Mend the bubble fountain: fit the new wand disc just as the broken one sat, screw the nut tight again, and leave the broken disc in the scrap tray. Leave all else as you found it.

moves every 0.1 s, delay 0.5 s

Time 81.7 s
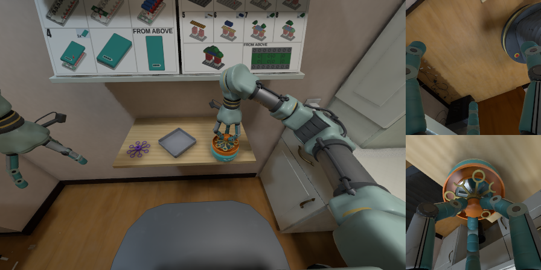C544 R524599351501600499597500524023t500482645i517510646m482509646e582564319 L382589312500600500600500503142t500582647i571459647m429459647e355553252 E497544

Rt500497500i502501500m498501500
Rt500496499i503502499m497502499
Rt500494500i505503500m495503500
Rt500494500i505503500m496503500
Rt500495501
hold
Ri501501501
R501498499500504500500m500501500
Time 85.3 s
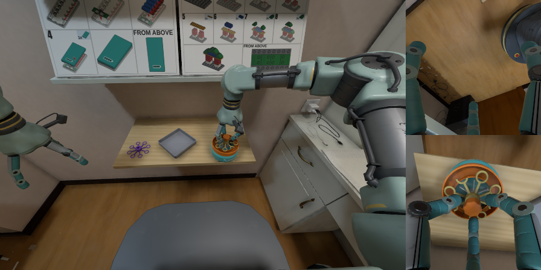C545 R525601354501600499410501543041t500471646i525515647m475514646e585529320 L383592312500600500600500506142t500582647i571459647m429459647e357555251 E497544

R501498499501573500500e496497500
R502499499500570500500e497499500
R501499499500565500500e498502501
R501499499500556500500
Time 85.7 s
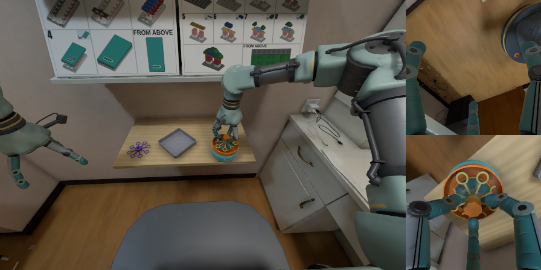C545 R525601354501600499474501597041t500471646i525515647m475514646e580519319 L383592312500600500600500506142t500582647i571459647m429459647e357555251 E497544

R501499499501545500500e496499501
R501499499501531500500
R501499498500518500500
R501499498500508500500
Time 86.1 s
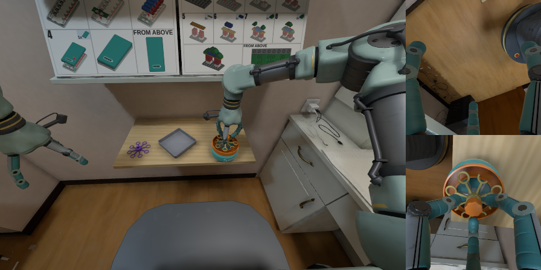C545 R525601354501600499539501592041t500471646i525515647m475514646e580518318 L383591313500600500600500506142t500582647i571459647m429459647e357555251 E497544

hold
R501498499
hold
hold
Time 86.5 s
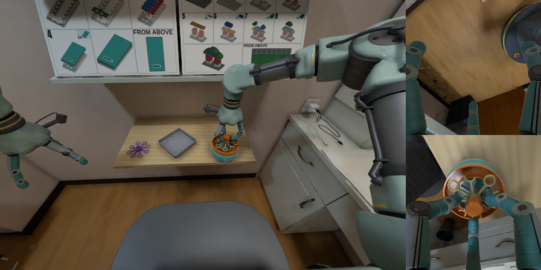C544 R524599351500600499578500562041t500471646i525515647m475514646e579515313 L382589312500600500600500503142t500582647i571459647m429459647e355553252 E497544

R501500500t500508500i492495499m506496500
R501500501500499500500t500511500i489493499m509494500
R501501501500492500500t500511500m510494500
R500500500500484500500t500502499i497498499m503498499
R501500499500470500500t500504497i492495495m508496495
R501500499500458500500t500510494i485491491m516492491
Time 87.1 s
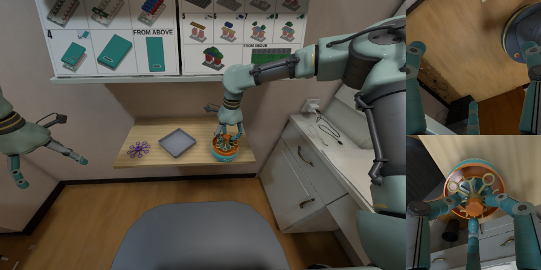C545 R525601354501600499579500561041t500471646i525515647m475514646e579516318 L383591312500600500600500506142t500582647i571459647m429459647e357555251 E497544

R501499499500446501500t500513494i482489490m519490490
R500499499500437501500t500513494
R501499500499431501500i483490490m519491490
R501499500500428501500
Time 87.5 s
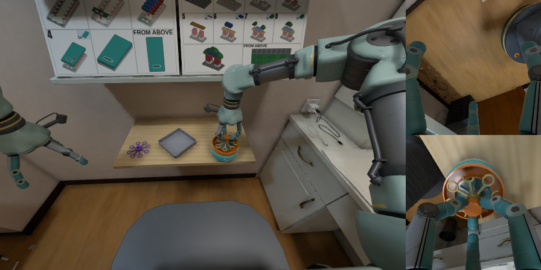C545 R525601354501600499576500565025t500480647i517510647m481510647e579517318 L383591312500600500600500506142t500582647i571459647m429459647e357555251 E497544

R501499500500427501500
R501498500500427501500
R501499500500427500500
R501499500500427500500
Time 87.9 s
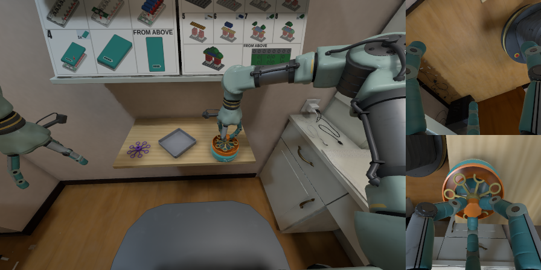C545 R525602354501600499526501597023t500480645i516509645m481509646e583525320 L383591312500600500600500506142t500582647i571459647m429459647e357555251 E497544

R501499500500427500500
R501499500500427501500
R501499500499427501500
R501499500499427501500
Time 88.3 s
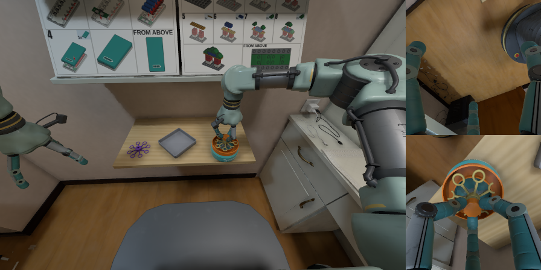C545 R525602354500600499460501592023t500480645i516509645m482509645e585531321 L383591313500600500600500506142t500582647i571459647m429459647e357555251 E497544

R501499500500426500500
R500499500500426501500
R501499500500426501500e497529503
R501500499500427501500
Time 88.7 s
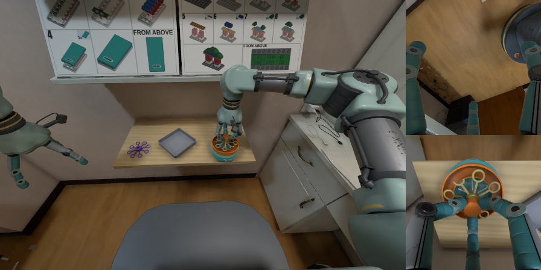C545 R525602355501600499404501529023t500480645i516509645m482509645e587540322 L383591313500600500600500506142t500582647i571459647m429459647e357555251 E497544

R500500499500427501500
R500499499500427500500
R500499500500427500500
R500499500500427500500e491528502
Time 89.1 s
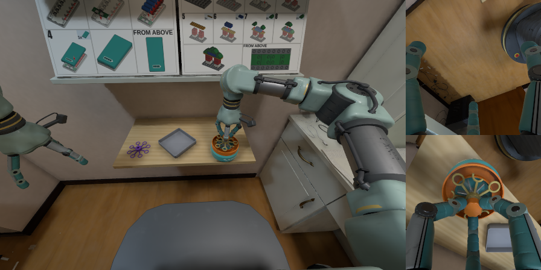C545 R525601355501600499408500462023t500480645i517509645m483509645e587545323 L383591313500600500600500506142t500582647i571459647m429459647e357555251 E497544

R500499500500427501500
R500499499499426501500e492522501
R500500499500426501500e495512501
R500499499500426501500e496506501
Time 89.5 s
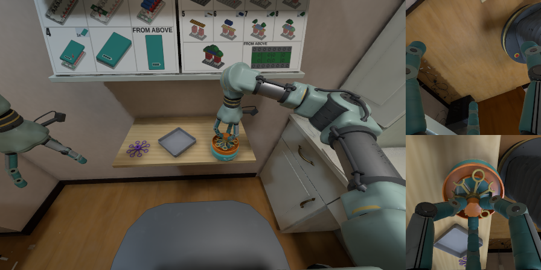C544 R524598352501600499468499405023t500480645i517509646m483510645e585552319 L382588312500600500600500503142t500582647i571459647m429459647e355552252 E497544

R500499499500427501500e497504501
R500499499500428501500m517489491e496504501
R500499499500432500500
R500499499500438500500
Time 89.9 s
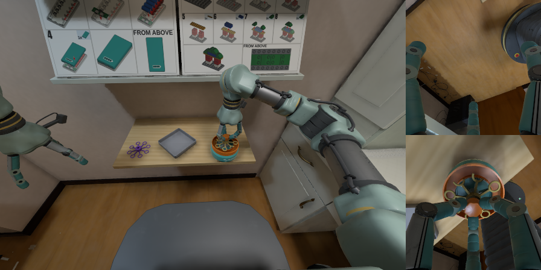C545 R525602355500600499536499407023t500481645i517509646m483510645e585561324 L383591313500600500600500506142t500582647i571459647m429459647e357555251 E497544

R500499500500450500500
R500498500499462501500
R500498500500476500500
hold
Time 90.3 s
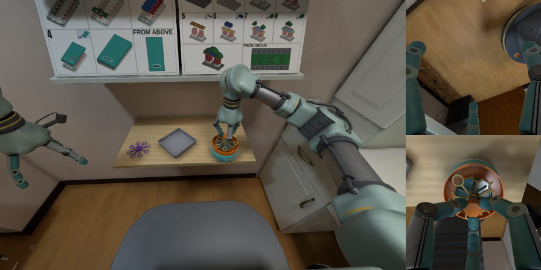C544 R524599352500600499590499457023t500481645i517509646m483510645e583561320 L382589312500600500600500503142t500582647i571459647m429459647e355553252 E497544

R500499499500495500500
Rm519491489
hold
hold
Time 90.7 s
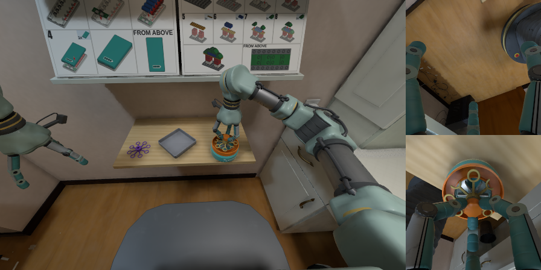C545 R525602355501600499599499516023t500481645i516509645m482509646e583566324 L383591313500600500600500506142t500582647i571459647m429459647e357555251 E497544

hold
R500498499
R500498498
hold
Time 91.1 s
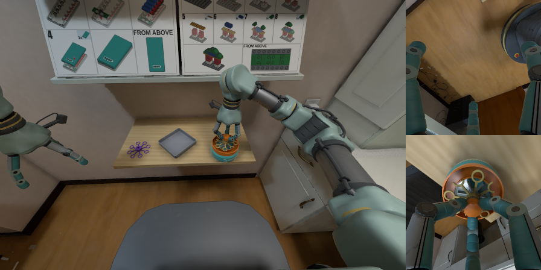C545 R525602355501600499596499527023t500481645i516509645m482509646e583566324 L383591313500600500600500506142t500582647i571459647m429459647e357555251 E497544

R500497498
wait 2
R500497499
R500497499
R500497499
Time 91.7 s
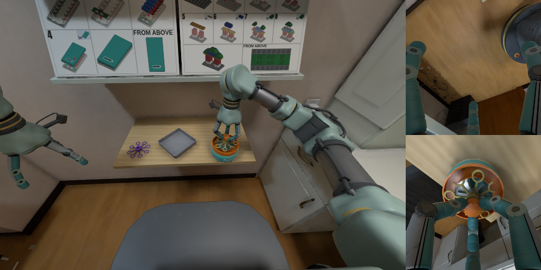C545 R525602355501600499596500527023t500481645i516509645m482510645e583566324 L383591313500600500600500506142t500582647i571459647m429459647e357555251 E497544

R500497498
R501497498
hold
R502497499
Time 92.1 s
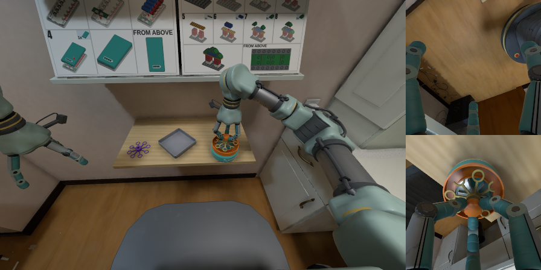C545 R524601354501600499596500527023t500481645i516509645m482510645e583566324 L383591312500600500600500506142t500582647i571459647m429459647e357555251 E497544

R502497499
hold
hold
R501498499
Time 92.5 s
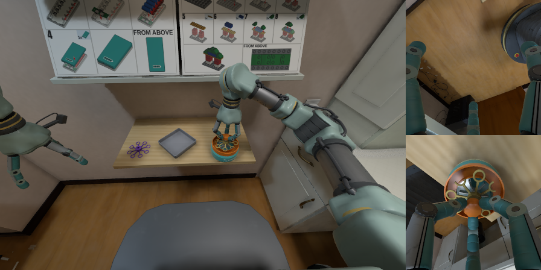C545 R524601354501600499596500527023t500481645i516509645m482510645e583565324 L383592312500600500600500506142t500582647i571459647m429459647e357555251 E497544

hold
hold
R501491499 L509497501500498500500t500498501i497502501m503502501
R501485499 L518496503500496500500t500493502i491505503m509505503
R502479499 L527496505500494500500t500497501i497502501m503502501
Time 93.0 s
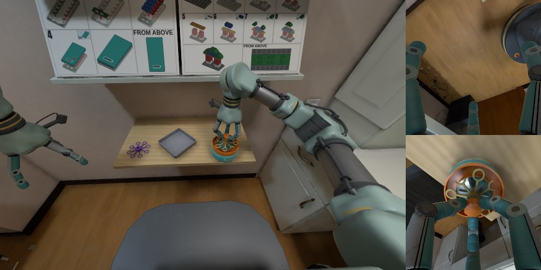C545 R524600354501600499596500527023t500481645i516509645m482510645e583565324 L383591312500600500600500506142t500582647i571459647m429459647e357555251 E497544

R505479499 L532496506500492500500t500491503i488507504m512507504
R513480498 L536496508500491500500t500500498i501499498m499499498e508500528
R523482496i483489490m518490490 L539495508500490500500t500499498i500500498m500500498
R533485495 L542495508500489500500t500501498i503498497m497498497e511496531
R540489494 L544495507500489500500t500497499i499500498m501500498
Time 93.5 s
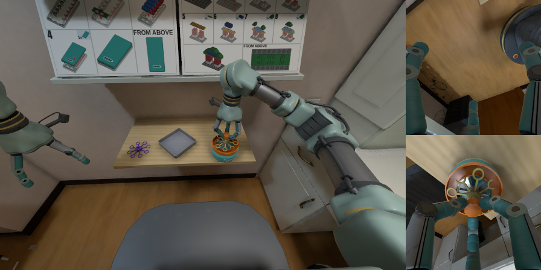C545 R524598354501600499596500527023t500481645i516509645m482510645e583563324 L386591313500600500600500508139t500578648i567462648m433462648e357555252 E497544

R542492493 L546496508500489500500t500495500i497502499m503502499e515496535
R542495493e531503485 L548497508500488500500t500495500i496502500m504502500
R541497493 L552497510500487500500t500496500i496503500m504503500e521497542
R542498494 L555497511500487500500t500493500i495503500m505503500
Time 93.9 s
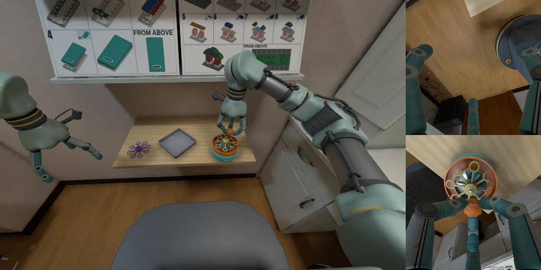C545 R528592354501600499596500527023t500480645i516509645m482510645e586558324 L396590316500600500599500517133t500576647i564463648m436463648e359555260 E497544

R541497495 L557495512501486500500t500493500e529492547
R541498495 L558496513501486500500i496503500m504503500e532492547
R538499496 L559497514501485500500t500494500i495503500m505503500
R536497497 L560497515500485500500t500493500i495503500m505503500
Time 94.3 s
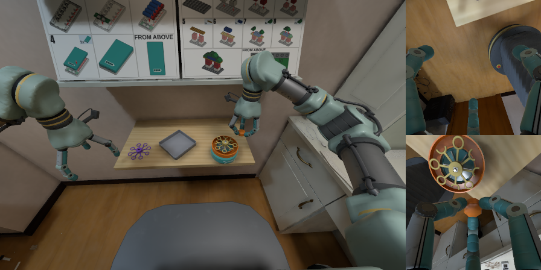C544 R542592351500600499597500526023t500480645i516509645m482510645e596558318 L411591319500600500596500529125t500571647i561465647m439465647e364556270 E497544

R533497497 L561497516500485500500t500493500i495503500m505502500e544496547
R531497497 L562498517500485500500t500493500i495503500m505503500
R528497497 L563497517500485499500t500494500i495503500m505503500
R524498497 L564498517501484499500t500494500i495503500m508505500e553494540
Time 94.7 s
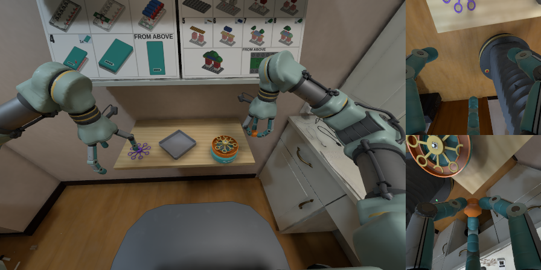C544 R554591350500600499597500526023t500480645i516509645m482510645e605559313 L428591323500600500591500542113t500563647i556468646m444468646e372555284 E497544

R516499498e507505495 L564498516501484499500t500495500i495503500m505503500
R509498498 L563498516501484500500t500495500i492504500m505503500
L562500516500485500500t500495500i495502500m505502500e557498530
L561499518500485500500i493504500m505502500
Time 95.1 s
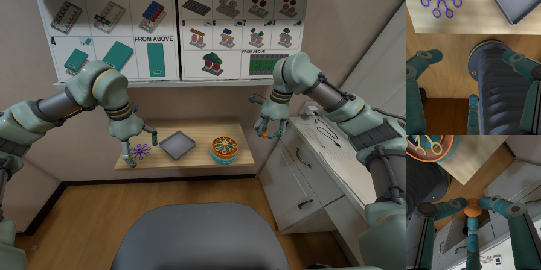C544 R564592349500600499597500526023t500480645i516509645m482510645e612560307 L446591328499600500583501556098t500555647i550471646m450471646e384555298 E497544

L560498519500485500500t500496500m504502500
L559500518501485499500t500495500i496503500m504503500
L557501518501486499500t500495500i496503500m504503500
L555501518501486499500t500495500i496502500m507505500
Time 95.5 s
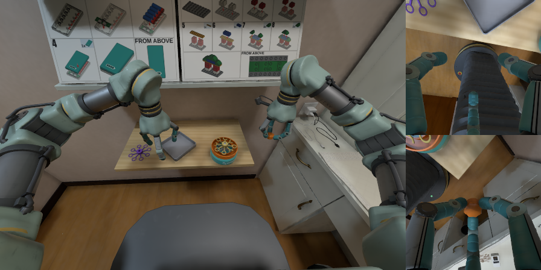C544 R568595347500600499597500526023t500480645i516509645m482510645e614563302 L465594332499600500572500569084t500549647i543475646m456475646e399556309 E497544

Ri482491490m517489490 L553502517501487500500t500495500i496502500m504502500
R499498499 L551502517501488500500t500495500i496502500m504502500
L548502516501489500500t500495500i496502500m504502500
L545502515500489499500t500494500i496502500m504502500
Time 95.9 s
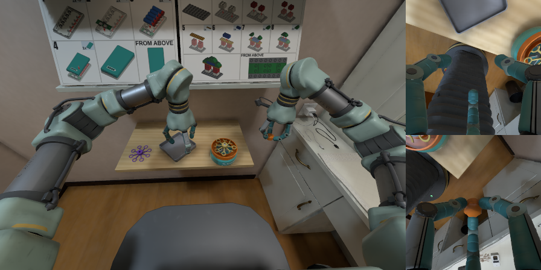C544 R568596347500600499597500525023t500480645i516509645m482510645e614564301 L484595338499600500560501580073t500543647i538478646m461477646e417556317 E497544

L541503513500490499500i496502500m504502500
L539504512501491500500t500496500i496502500m504502500
L536508510501492500500i496502500m504502500
L533512508501492500500t500496499i496503499m504503499
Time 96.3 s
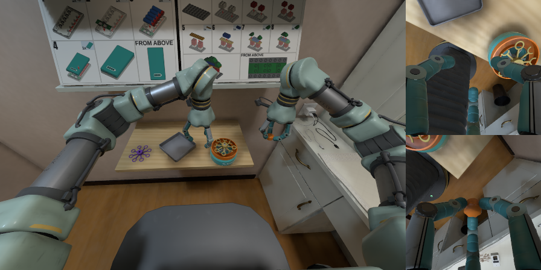C544 R568596347500600499597500525023t500480645i516509645m482509645e614564301 L500596344499600500549501587062t500537647i534480647m466480647e434555320 E497544

Ri483489490m518491490 L529515506501493499500t500499500i498502500m502502500
L524516506501494499500t500496499i495503499m505503499
L516512504t500492498i490505497m510505497
Lt500501500i500500501m500500501
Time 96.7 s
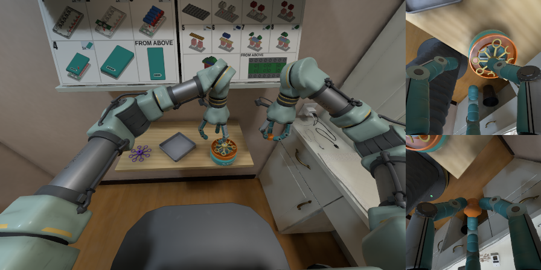C544 R568596347500600499597500525023t500480645i516509645m482509645e614564301 L513597348499600499539501592051t500532647i530483646m470483646e449555321 E497544

L503502499500499500500
Li505497502m495497502
hold
L499498499
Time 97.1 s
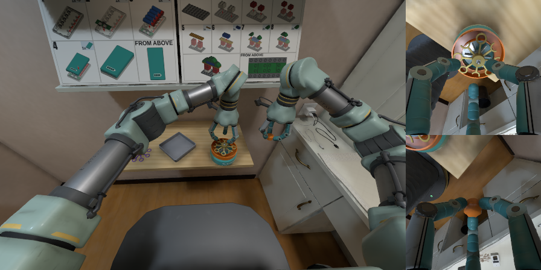C544 R568596347500600499597500525023t500480645i516509645m482509645e613564302 L523603351500600500532500595039t500527646i524486645m476486645e461557319 E497544

hold
hold
hold
hold
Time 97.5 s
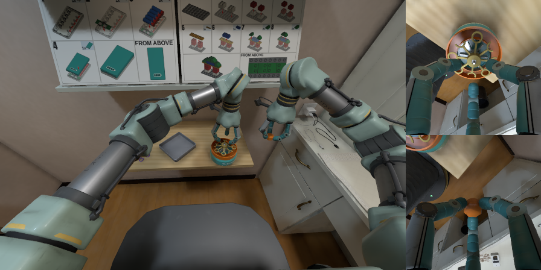C544 R568596347500600499597500525023t500480645i516509645m482509645e613564302 L524604351500600500531500595044t500530646i526485647m474485647e462558319 E497544

R498498499 L498498498
R497498499 L498497497
hold
L498497498
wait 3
L499501499
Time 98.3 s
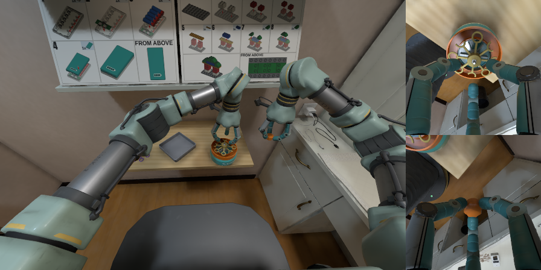C544 R568596347500600499597500525023t500480645i516509645m482509645e613564302 L524603351500600500531500595045t500530646i526485647m474485647e462558319 E497544

L500504499i499501500m501501500
L500507499t500496499i494503498m506503498
L501509499t500498500i498501500m502501500
L500511500t500497499i495503498m505503498
L500513500t500499501i501500501m499500501
L500513500t500498500i497502499m503502499
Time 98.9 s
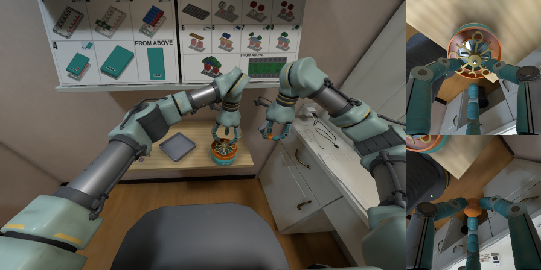C544 R567596347500600499597500525023t500480645i516509645m482509645e613564302 L524603351500600500531500595045t500530646i526485647m474485647e462557319 E497544

L499512500t500500501i501499501m499499501e500497500
L499510501
L499507501m498499501
L499504500
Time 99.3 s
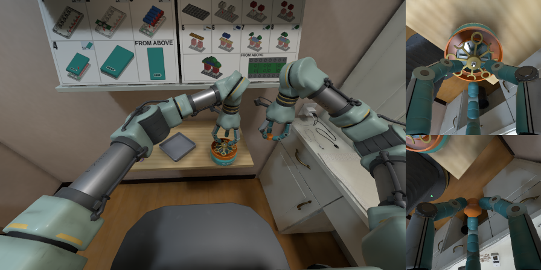C544 R567596347500600499597500525023t500480645i516509645m482509645e613564302 L524606351500600500531500595037t500528646i522487646m478487646e462559319 E497544

hold
Ri483491490m517490490 L499500498501500500500
hold
hold
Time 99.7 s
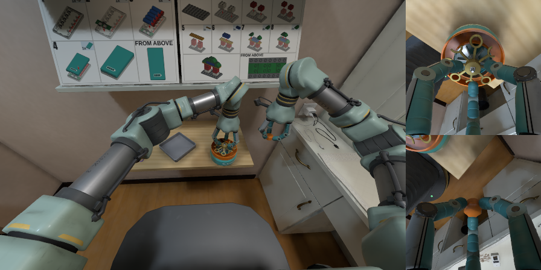C544 R567596347500600499597500525023t500480645i516509645m482509645e613564302 L524611352499600500531500595037t500527647i522487646m478487646e462560319 E497544

L499499499
hold
L498499498
L496500497
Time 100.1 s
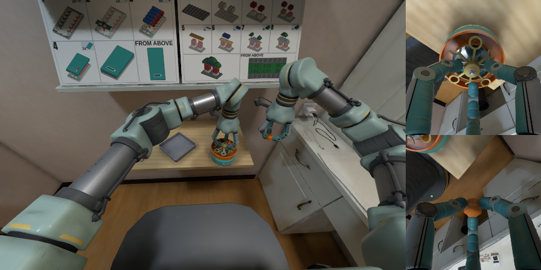C544 R567596347500600499597500525023t500480645i516509645m482509645e613564302 L524612352500600500531500595038t500527647i523486646m477487647e462560319 E497544

hold
L497500498
L499500498
hold
L499500499
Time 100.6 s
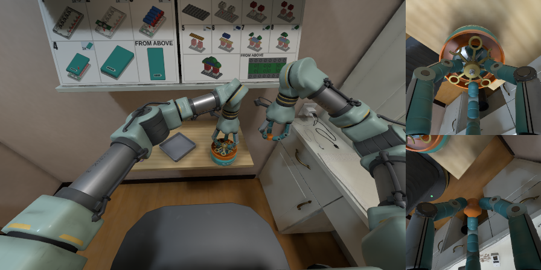C544 R568596347500600499597500525023t500480645i516509645m482509645e613564302 L524612352499600501531500595038t500527647i523486646m477487647e462560319 E497544

L499500499
hold
L499500499
L499500499
